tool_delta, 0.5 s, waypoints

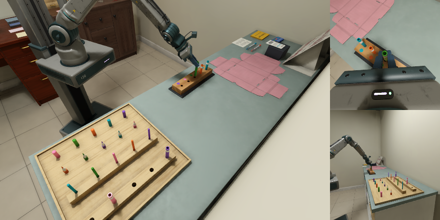R 185 522 835, 68 73 -7, -10 0 -99, 12. Camera 657, 1 73 68, 100 -2 0

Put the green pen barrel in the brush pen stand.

R491496509500500500488
